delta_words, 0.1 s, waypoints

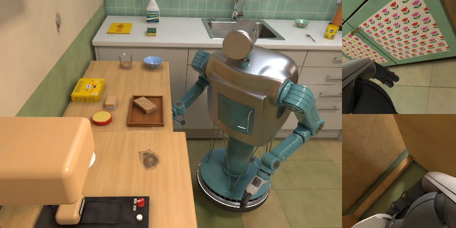R -84 933 1138, -51 80 -33, -67 -60 -43, 3, tips 15 34 125, 25 51 126, 6 52 125. L 417 1071 813, 0 100 0, 68 0 73, 96, tips 15 12 123, 21 -106 124, 4 -106 125. Camera 1519, 2 58 82, 100 -3 0

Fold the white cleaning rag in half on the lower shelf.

R right 2 down 1 away 2 ccw 2 close 3t501516495i497492497m499494497 L right 0 tipaway 0
